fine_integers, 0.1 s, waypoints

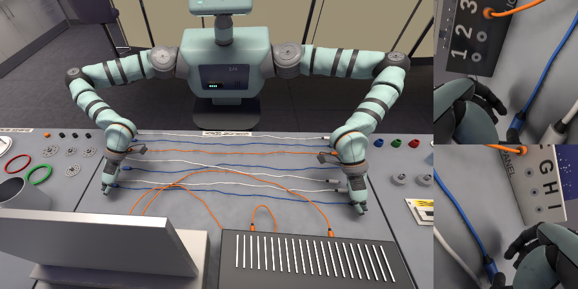R 523 -366 16, -2 -42 -91, 100 -5 0, 11, tips 14 22 90, 15 56 91, 6 36 62. L 543 419 14, 1 42 -91, -100 2 0, 12, tips 14 -22 91, 14 -56 91, 5 -37 62. Base. Camera 857 60 634, -65 -10 -75, -8 99 -6
52302,-36643,1565,20329,19316,-4527,1132,1406,2233,9029,1483,5628,9148,566,3621,6180,54276,41852,1408,-19622,19965,4321,1165,1415,-2209,9073,1434,-5616,9140,513,-3652,6202,0,0,0

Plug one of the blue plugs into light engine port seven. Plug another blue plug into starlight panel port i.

52940,-36654,969,20513,19151,-4535,1184,1409,2214,9030,1526,5558,9151,566,3657,6155,54296,41926,624,-19619,19958,4320,1090,1472,-2152,9098,1585,-5508,9163,512,-3638,6198,6,4,-1
